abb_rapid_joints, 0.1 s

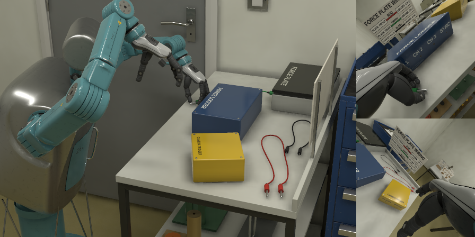R joints 152 28 -65 95 95 -115 69, 493 -119 298, 0 0 -100, 100 0 0, 96, tips 15 -12 123, 21 106 124, 4 106 125. L joints 119 96 -81 124 95 -64 14, 499 373 19, -1 -11 -99, -96 29 -2, 24, tips 15 -27 124, 21 -66 125, 4 -66 125. Torso joints 67. Base. Camera 902 -1639 929, -21 88 -43, 98 22 -2
T_ROB_R: MoveAbsJ [152.0,27.7,-65.5,95.2,94.5,-115.2,68.9], vmax, fine, tool0;
T_ROB_R: g_MoveTo 96.0;
T_ROB_R: Set_thumb [15.0,-12.0,123.1];
T_ROB_R: Set_index [21.2,105.6,124.3];
T_ROB_R: Set_middle [4.0,106.3,125.3];
T_ROB_L: MoveAbsJ [118.6,96.0,-80.9,123.8,95.0,-64.1,14.2], vmax, fine, tool0;
T_ROB_L: g_MoveTo 24.0;
T_ROB_L: Set_thumb [15.2,-27.0,124.2];
T_ROB_L: Set_index [20.8,-66.1,125.0];
T_ROB_L: Set_middle [4.1,-66.0,124.9];
Set_torso [67.4];
Set_base [0.0,0.0,0.0];

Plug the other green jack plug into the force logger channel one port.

T_ROB_L: MoveAbsJ [118.5,95.2,-80.8,121.3,98.5,-64.3,8.1], vmax, fine, tool0;
T_ROB_L: Set_thumb [14.7,-26.8,123.7];
T_ROB_L: Set_index [20.8,-66.3,125.0];
T_ROB_L: Set_middle [4.0,-65.1,124.1];
